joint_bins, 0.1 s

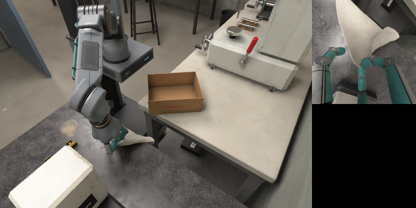R joints 47 55 53 -20 90 -82, 511 -449 159, 3 13 -99, 99 10 5, 32, tips 0 -58 147, 7 -2 132, -6 -3 131. Torso joints 496. Camera 866 -655 771, -43 53 -73, 80 60 -3

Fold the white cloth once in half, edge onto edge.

127 127 130 129 125 137 60 128 128 128 128 128 128 128 128 128 128
